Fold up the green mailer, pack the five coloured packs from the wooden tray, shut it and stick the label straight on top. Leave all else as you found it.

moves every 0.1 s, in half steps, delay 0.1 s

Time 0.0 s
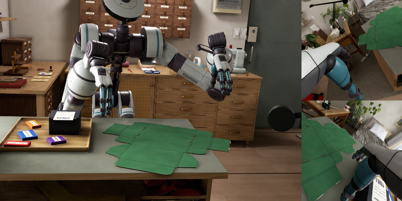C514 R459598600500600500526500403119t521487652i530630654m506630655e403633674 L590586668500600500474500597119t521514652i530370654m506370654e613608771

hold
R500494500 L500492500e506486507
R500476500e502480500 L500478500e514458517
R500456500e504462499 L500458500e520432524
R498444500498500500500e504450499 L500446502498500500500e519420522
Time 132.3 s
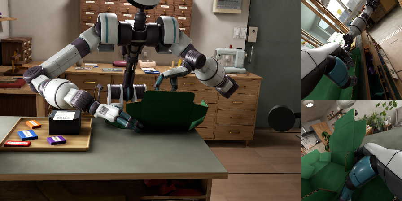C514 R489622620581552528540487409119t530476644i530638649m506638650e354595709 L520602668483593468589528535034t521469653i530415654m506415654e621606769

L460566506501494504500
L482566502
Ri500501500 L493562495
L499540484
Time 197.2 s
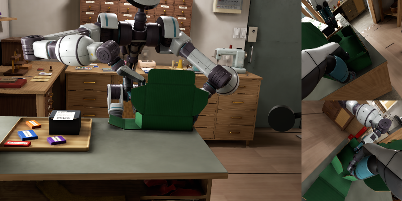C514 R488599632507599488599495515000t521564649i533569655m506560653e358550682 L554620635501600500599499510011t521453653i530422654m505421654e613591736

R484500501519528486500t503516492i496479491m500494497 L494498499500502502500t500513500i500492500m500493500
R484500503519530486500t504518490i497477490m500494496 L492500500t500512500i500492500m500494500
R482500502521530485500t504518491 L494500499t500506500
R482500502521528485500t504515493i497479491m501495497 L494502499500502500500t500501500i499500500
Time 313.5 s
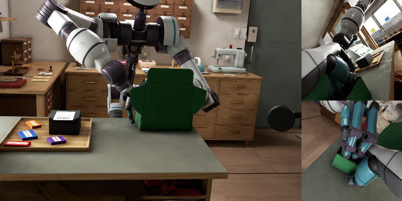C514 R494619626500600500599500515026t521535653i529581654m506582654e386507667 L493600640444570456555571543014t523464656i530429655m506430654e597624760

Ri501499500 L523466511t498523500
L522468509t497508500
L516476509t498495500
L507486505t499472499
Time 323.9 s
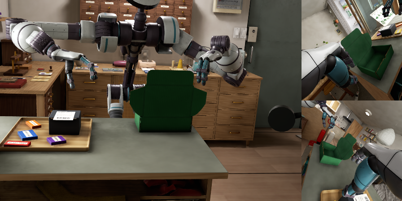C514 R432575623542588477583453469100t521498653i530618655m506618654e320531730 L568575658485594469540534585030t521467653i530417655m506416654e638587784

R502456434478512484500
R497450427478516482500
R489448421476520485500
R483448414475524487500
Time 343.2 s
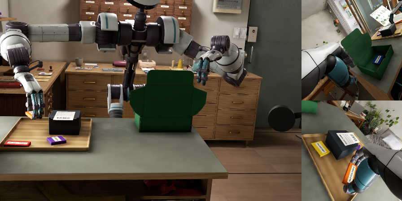C514 R384608605500600500562500422075t521509653i530604655m506605655e322537727 L569575659485594469540534585030t521467653i530417655m506416654e638587784

hold
R500500500
hold
R500496502
R500480500500496500500
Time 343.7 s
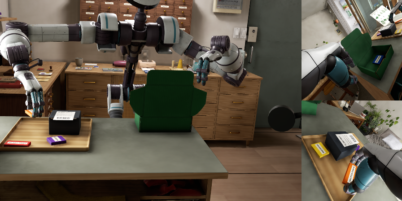C514 R383608605500600500562500422075t521509653i530604655m506604654e322537727 L568575658485594469540534585030t521467653i530417655m506416654e638587784

R504458501500492500500
R521438502500486500500
R542434507500478500500
R574454513500474500500
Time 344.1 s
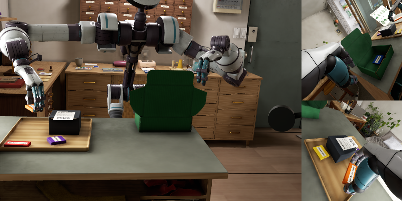C514 R386598605500600500568500427075t521509653i530604655m506604654e322536726 L568575658485594469540534585030t521467653i530417655m506416654e638587784

R598482520500474500500
R613500523502474500500
R617502520502474500500e525510454
R617500520500474500500e530510449
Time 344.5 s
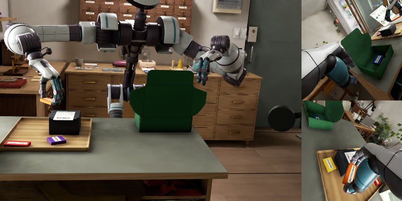C514 R406595609500600500581500441075t521509653i530604655m506604654e326539718 L568575658485594469540534585030t521467653i530417655m506416654e638587784

R612500519500474500500e532512448
R611504521500474500500e534514448
R611504519500474500500t502516499e541516442
R613502521502474500500e543514442
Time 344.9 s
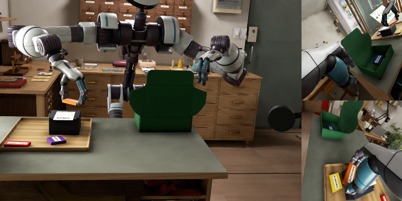C514 R429595613499600499590501457075t521509653i530604655m506604654e333541707 L568576659485594469540534585030t521467653i530417655m506416654e638587784

R613500521502474498500e547512441
R613498521500474498500
R612496519500474500500
R612500519500474500500
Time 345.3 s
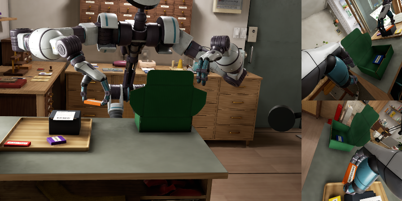C514 R453595617500600499597500474075t522509653i530604655m506604654e344544694 L568575658485594469540534585030t521467653i530417655m506416654e638587784

R611500519500474498500e565510439
R611502519500474498500
R611502521500474500500
R611506521500474500500
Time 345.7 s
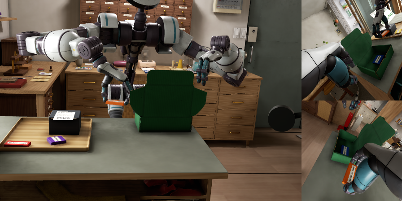C514 R475595621500600500600500493075t522509653i530604655m506604654e358547681 L568575658486594469540534585030t521467653i530417655m506416654e638587784

R611504519500476500500e582512445
R609506520500476500500e583508449
R609506520500476498500e586510453
R600510517500482498500e581514460
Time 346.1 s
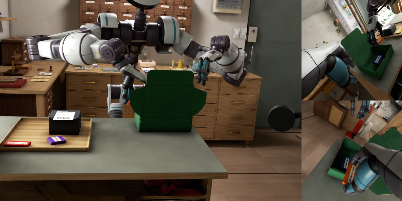C514 R498596625499600500599501511075t522509653i530604655m506604654e376550670 L568575658486594469540534585030t521467653i530417655m506416654e638587784

R586510512500488500500e573510468
R565510508e555506478
R544510505e536504486
R521506504500500498500
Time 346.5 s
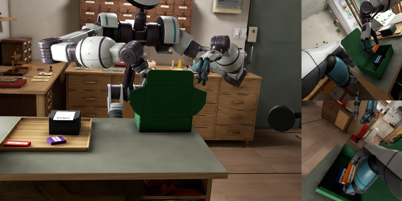C514 R515598628499600500598501518075t522509653i530604655m506604654e388551665 L569576658485594469540534585030t521467653i530417655m506416654e638587784

R506502501
hold
hold
hold
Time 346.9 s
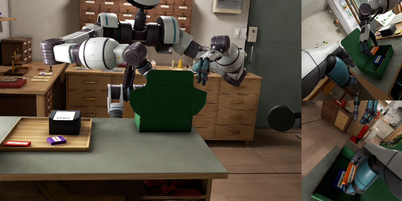C514 R516599628500600500598500518075t522509653i530604655m506604654e389551665 L568575658485594469540534585030t521467653i530417655m506416654e638587784

hold
R502516502
R502534502
R504552501t500516500i499489499
R504560501
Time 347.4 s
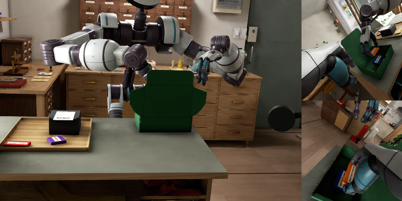C514 R517603628500600500598500518075t522509653i530604655m506604654e389555665 L568575659485594469540534585030t521467653i530417655m506416654e638587784

R504560501e505522503
R502554502
R502538500498500500500
R500528502
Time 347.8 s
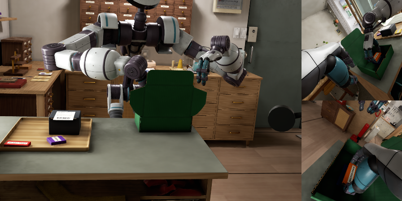C514 R517615628500600500598500518075t521508653i530603655m506604654e390559666 L568575658485594469540534585030t521467653i530417655m506416654e638587784

R500512502
R500504500
hold
R500500500
Rt500512500i500492500m500496500
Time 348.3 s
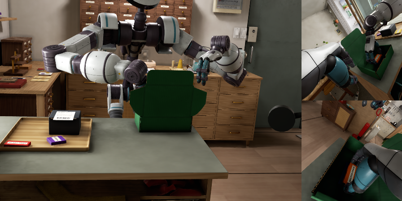C514 R517618628500600499598500518075t521508653i530604655m506604655e390560666 L568575658485594469540534585030t521467653i530417655m506416654e638587784

Rt500504500i500497500m500499500
Rt500499500i500501500m500501500
hold
Ri500501500m500501500
Rt500499500i500501500m500501500
Rt500497500i500503500m500503500
Rt500495500i500508500m500506500
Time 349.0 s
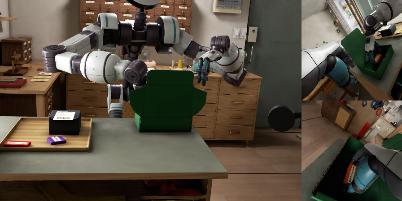C514 R517618628500600499598500518079t521506653i530606655m506606655e390560666 L568575658485594469540534585030t521467653i530417655m506416654e638587784

Rt500496500i500506500m500506500
Rt501499500
Rt501501500
hold
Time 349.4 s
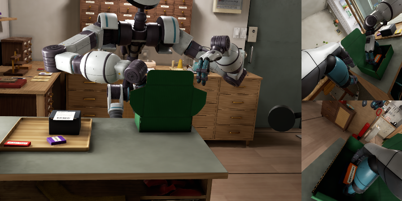C514 R517618628500600499598500518089t522503653i530612655m505612655e390560666 L568575658485594469540534585030t521467653i530417655m506416654e638587784

R500498500t500501500
R500482500
R502460500
R502434502
R499420506e496460493
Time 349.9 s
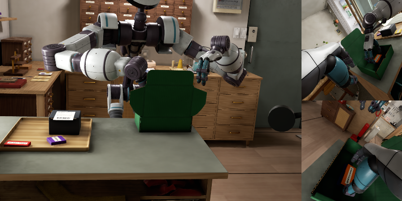C514 R518610628500600499598500518088t521503653i530612655m505612655e390557666 L568575658485594469540534585030t521467653i530417655m506416654e638587784

R484412503e483456497
R463418500e470460504
R429448495502498500500e448476517
R404478490502496500500e431488529
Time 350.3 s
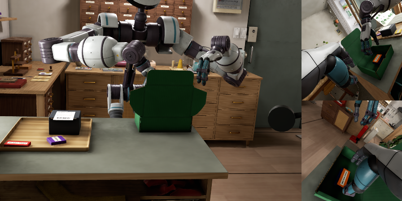C514 R511595629500600499598500519088t521503653i530612655m506612655e384549667 L569575659485594469540534585030t521467653i530417655m506416654e638587784

R388498485e422498537
R386500486500498500500e423498541
R387502489500496502500e425496543
R390500491e432494543
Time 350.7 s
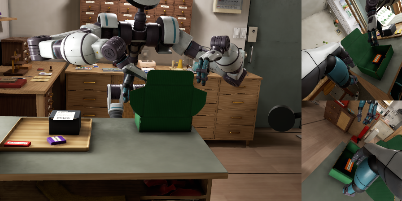C514 R487594626500600499598500521088t521503653i530612655m506612655e367549675 L568575658485594469540534585030t521467653i530417655m506416654e638587784

R392502491502498502500e434494545
R391500489502498502500e440492544
R391502489502496502500e444492543
R391500489e446492544
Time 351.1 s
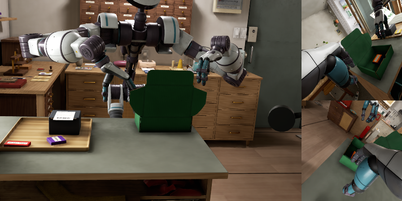C514 R465594624500600499597500523088t521503653i530612655m506612655e354547685 L568575658485594469540534585030t521467653i530417655m506416654e638587784

R394500490500498502500e450492543
R394500492500498502500e454490543
R394502490500496502500e458490542
R393500488e460488541
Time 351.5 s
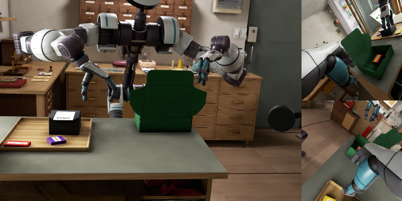C514 R443594622500600499597500525088t521503653i530612655m506612655e344545694 L568575659485594469540534585030t521467653i530417655m506416654e638587784

R401500488
R414500490500498500500
R437500491
R458498493500498502500
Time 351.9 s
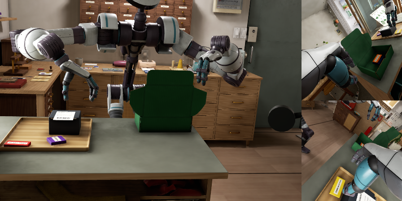C514 R425594620501600499597500526088t521503653i530612655m506612655e338544701 L568575658485594469540534585030t521467653i530417655m506416654e638587784

R479498496
hold
hold
hold
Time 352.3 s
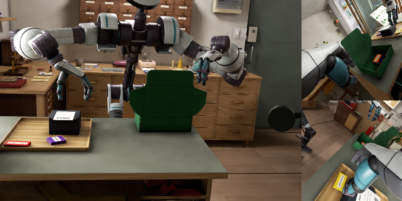C514 R422594620500600499596501527088t521503653i530612655m506612655e338544701 L569575658485594469540534585030t521467653i530417655m506416654e638587784

R500516498t500501500
R497534497
R495556497
R495568497e500512502
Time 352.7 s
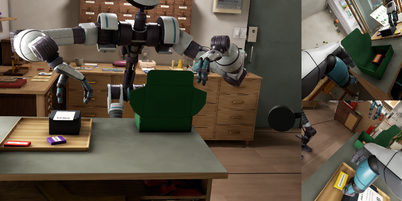C514 R422600619499600499596501527088t522504653i530612655m506612655e338546701 L568575658485594469540534585030t521467653i530417655m506416654e638587784

R495574497e502512500
R497568497
R500564500
R502554502500500500500
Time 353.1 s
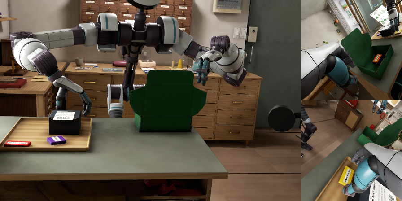C514 R421614619499600500596501527088t522504653i530612655m506612655e339549701 L568575658485594469540534585030t521467653i530417655m506416654e638587784

R500540502
R500526502
R500512500
hold
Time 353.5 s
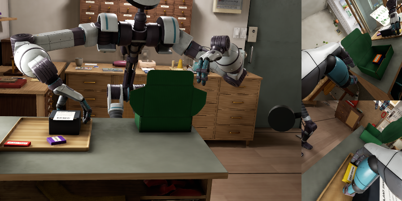C514 R422620619500600500596500527088t522504653i530612655m506612654e339551701 L568575658485594469540534585030t521467653i530417655m506416654e638587784

R498502500
Rm500499500
Rt500502500i500499500m500498500
R500498500t500505500i500495500m500495500
R500496500
Rt500505500i500495500m500495500
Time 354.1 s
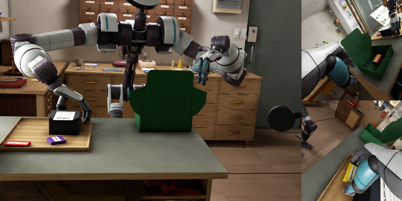C514 R421620619500600500596501527080t522508653i530608655m505609654e339551701 L568576658485594469540534585030t521467653i530417655m506416654e638587784

Rt500505500i500495500m500495500
Ri500495500m500495500
Rt500504500i500495500m500495500
Rt500504500i500495500m500495500
